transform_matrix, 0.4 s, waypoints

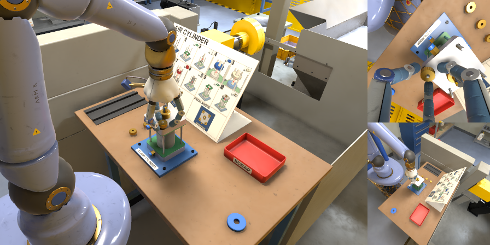R 395 32 163, 0 0 -100, 99 16 0, 35, tips 0 -25 146, 22 13 147, -22 13 146. Base. Camera 1 -407 646, 57 52 -64, 69 -72 3
matrix: -0.157 0.988 -0.001 0.395 0.988 0.157 -0.003 0.032 -0.003 -0.001 -1.000 0.163; gripper: 0.035; thumb: 0.000 -0.025 0.146; index: 0.022 0.013 0.147; middle: -0.022 0.013 0.146
base: 0.000 0.000 0.000

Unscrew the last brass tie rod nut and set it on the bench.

gripper: 0.025; thumb: 0.000 -0.021 0.146; index: 0.018 0.011 0.146; middle: -0.018 0.011 0.146
